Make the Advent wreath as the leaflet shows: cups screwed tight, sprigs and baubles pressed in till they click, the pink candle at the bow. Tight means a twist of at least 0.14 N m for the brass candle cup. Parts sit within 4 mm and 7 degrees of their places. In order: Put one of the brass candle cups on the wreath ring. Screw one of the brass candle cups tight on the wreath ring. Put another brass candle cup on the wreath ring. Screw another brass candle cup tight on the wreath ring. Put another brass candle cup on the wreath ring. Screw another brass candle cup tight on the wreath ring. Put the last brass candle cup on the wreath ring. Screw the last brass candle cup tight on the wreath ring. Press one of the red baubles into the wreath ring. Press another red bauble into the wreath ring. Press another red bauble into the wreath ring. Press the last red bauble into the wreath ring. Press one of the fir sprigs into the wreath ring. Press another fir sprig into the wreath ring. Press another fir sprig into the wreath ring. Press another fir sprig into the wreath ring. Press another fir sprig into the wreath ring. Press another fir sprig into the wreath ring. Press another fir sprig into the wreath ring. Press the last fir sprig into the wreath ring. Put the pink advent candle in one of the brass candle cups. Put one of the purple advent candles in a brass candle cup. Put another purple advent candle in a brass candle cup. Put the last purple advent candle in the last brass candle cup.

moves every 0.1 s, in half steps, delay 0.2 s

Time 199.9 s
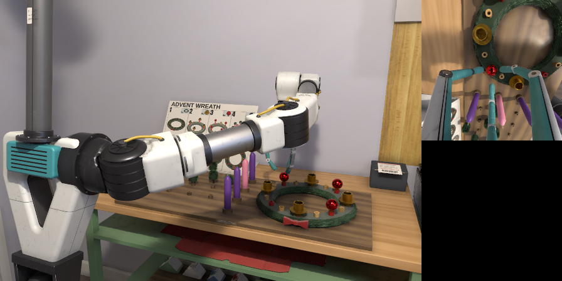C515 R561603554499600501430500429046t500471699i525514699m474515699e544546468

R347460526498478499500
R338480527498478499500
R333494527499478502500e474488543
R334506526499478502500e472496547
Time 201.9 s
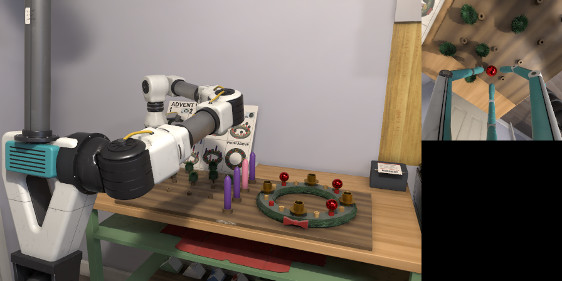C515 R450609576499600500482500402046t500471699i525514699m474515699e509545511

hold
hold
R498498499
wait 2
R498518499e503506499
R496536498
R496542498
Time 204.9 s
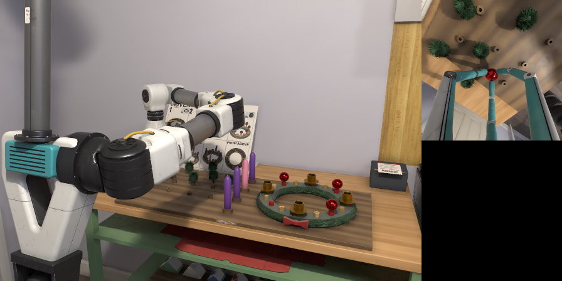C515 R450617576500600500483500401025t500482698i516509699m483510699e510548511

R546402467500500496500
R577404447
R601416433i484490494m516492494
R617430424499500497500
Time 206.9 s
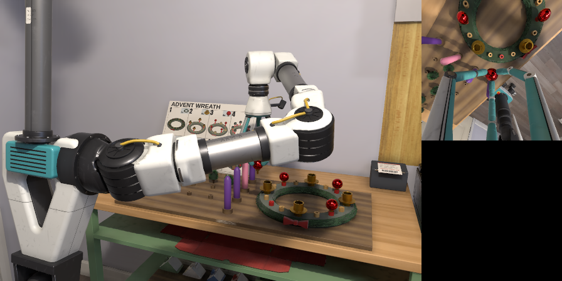C515 R538590519501600500484500401025t500482698i516509699m484510699e550547437

R508566490
R499536497
R496514498
R496502498
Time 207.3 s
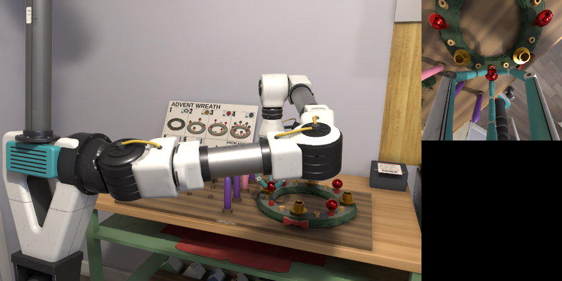C515 R546605514502600499484500401025t500481698i516509699m483510699e551552428

hold
hold
hold
R499500497
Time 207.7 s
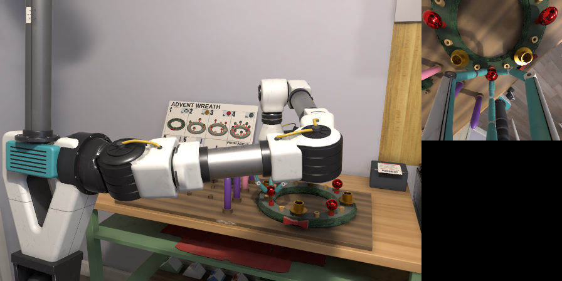C515 R546607513502600499484500401025t500481698i516509699m483510699e551553428

R499502497
R500506496
R499506497
R499508497
R498508499t500510498i484490494m516492494
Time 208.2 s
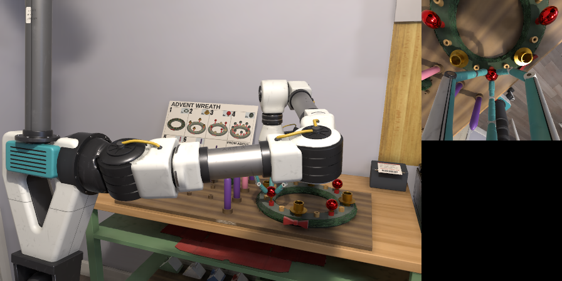C515 R546608513502600499484500401025t500481698i516509699m483510699e551553427

R496510498
R496510498
R497510497
R499508497
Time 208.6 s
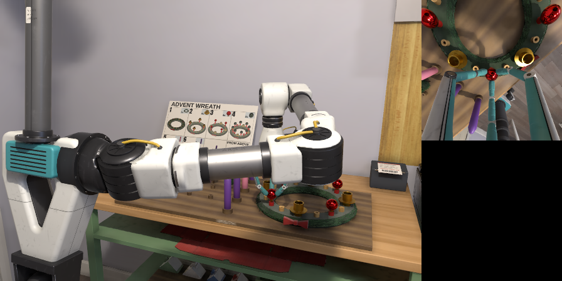C515 R546610513502600499484500401025t500481699i516509699m484510699e551554427

R499510497t500512496i482490493m516491494
R498498499500500500500t500516495i478489492m519490493
Ri477488491m520489492
Rt500516495
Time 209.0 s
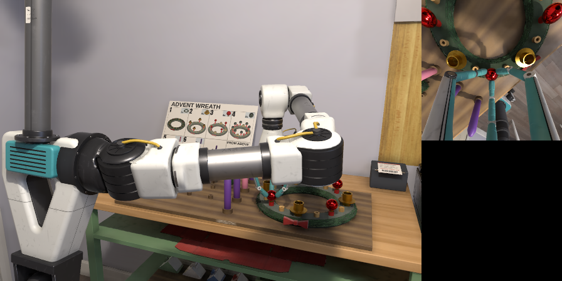C515 R546611513502600500484500401025t500481699i516508699m484509698e551554426

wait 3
R497498497t500513496i481489492m517490493
Rt500506499i492495498m507496498
R494498498t500499500i500501500m500501500
Ri501501500m499501500
R496498498t500499500i501501500m499501500
Rt500499500i501501500m498501500
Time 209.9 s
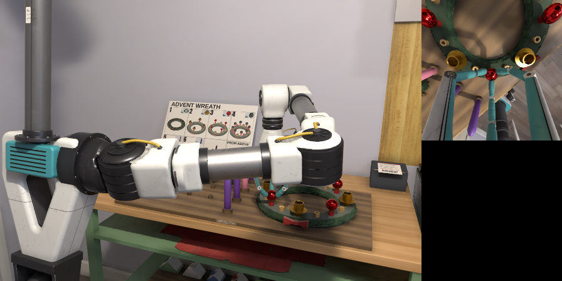C515 R546611513502600500484500401027t500479699i517509699m483510698e551554426

Rt500496500i504503500m496502500
Rt500489500i509506500m492505501
Rt500491500m492504501
hold
Rm498501500
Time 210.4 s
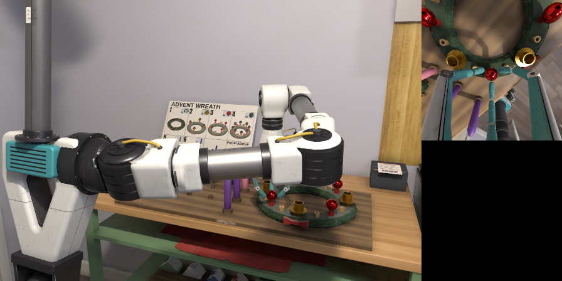C515 R546611513502600500484500401044t500470699i525514699m476514699e551554426

Rm499501500
R496494500
R497476501
R497452501499500502500
R483426521501502503500
R462412547501504503500
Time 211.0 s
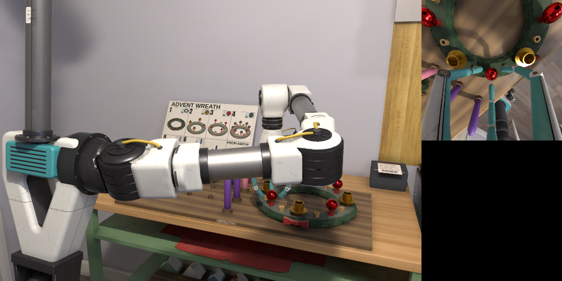C515 R546610513502600500484500401051t500468699i527515699m473516699e551554427

R441402576501508503500
R430402593499510502500e482446609
R426404602499510502500e475440615
R424406607499510502500e464436621
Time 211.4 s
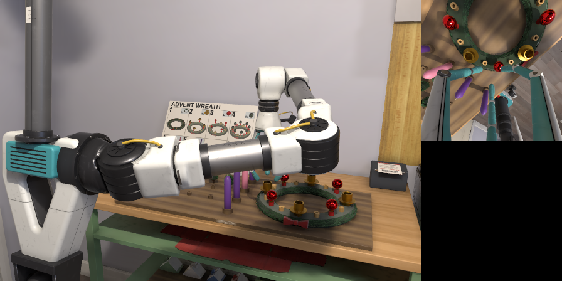C515 R541597520500600500482500402051t500468699i527515699m473516699e551549435

R422416613500510500500e453428617
R420428618502510501500e444432617
R421472615503510499500e445454609
R425522606503510499500
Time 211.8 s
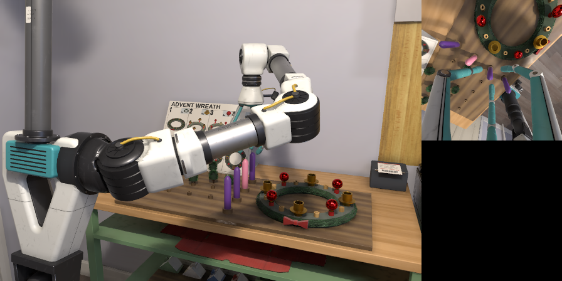C515 R529581538499600499476499403051t500468699i527515699m473516699e545537457

R442580578501508498500
R466618547
R484630517502502501500
R496624500
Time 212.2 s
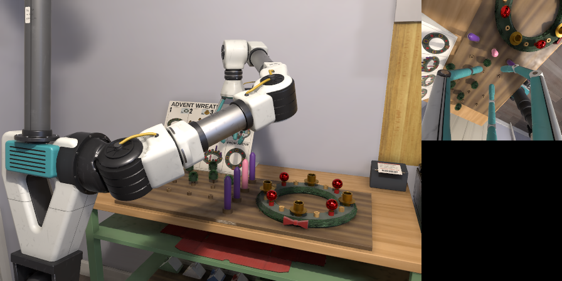C515 R517582557499600499470499405051t500468699i527515699m473516699e537532474

R499600497
R499576497
R498546499
hold
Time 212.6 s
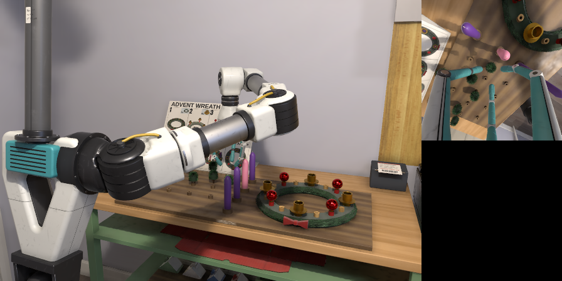C515 R516604560499600500469500405051t500468699i527515699m473516699e539542475

R496504498
hold
hold
R496518500
